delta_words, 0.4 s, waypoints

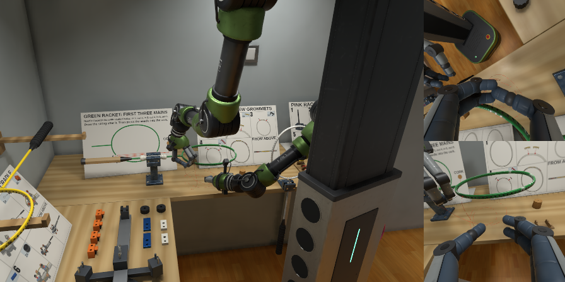R 41 678 1123, -22 39 89, 97 5 22, 29, tips 0 -24 145, 12 22 146, -12 22 146. L -86 663 1175, 29 94 -18, -83 34 44, 0, tips 0 4 128, 12 -4 130, -12 -5 130. Base. Camera 1561, 1 42 91, 100 -3 0

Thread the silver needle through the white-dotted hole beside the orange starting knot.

Rt500500500i500500500m500500500 L up 2 away 2 cw 1t500498499i500502498m500502498 B500500500
